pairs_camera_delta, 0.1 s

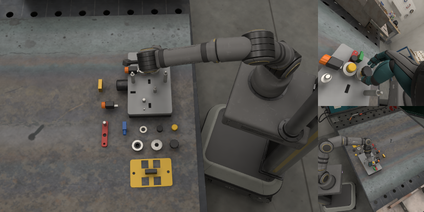R -16 -152 1296, -2 42 91, 28 -87 41, 37, tips 12 15 104, 20 64 106, 6 64 106. Base. Camera 1215, 1 -42 -91

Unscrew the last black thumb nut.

position x=+0 y=+1 z=+1 rotation rx=-0.8 ry=+11.6 rz=+24.1 thumb thumb_x=+0 thumb_y=-1 thumb_z=+0 index index_x=+0 index_y=+0 index_z=+0 middle middle_x=+0 middle_y=+0 middle_z=+0 | base forward=+0 left=+0 turn_left=+0.0
